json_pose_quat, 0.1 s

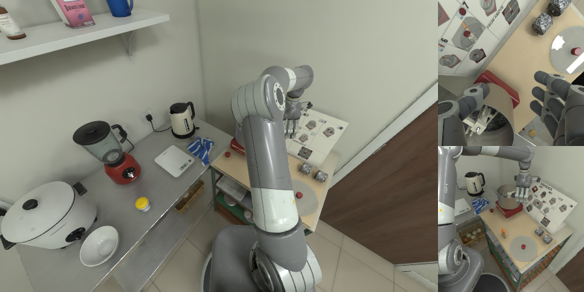R 648 -145 1159, -1 -8 -100, -100 -6 2, 75, tips 0 -50 175, 30 48 178, 0 48 178, -30 48 178. Base. Camera 17 161 1745, 64 4 -76, 6 -100 0
{"arm": {"position": [0.648, -0.145, 1.159], "rotation": [0.033, 0.728, -0.684, 0.024], "gripper": 0.075, "thumb": [0.000, -0.050, 0.175], "index": [0.030, 0.048, 0.178], "middle": [0.000, 0.048, 0.178], "ring": [-0.030, 0.048, 0.178]}, "base": [0.000, 0.000, 0.000]}

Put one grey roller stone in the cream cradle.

{"arm": {"position": [0.624, -0.188, 1.137], "rotation": [0.048, 0.622, -0.781, 0.031], "gripper": 0.076, "middle": [0.000, 0.049, 0.178], "ring": [-0.030, 0.049, 0.178]}}
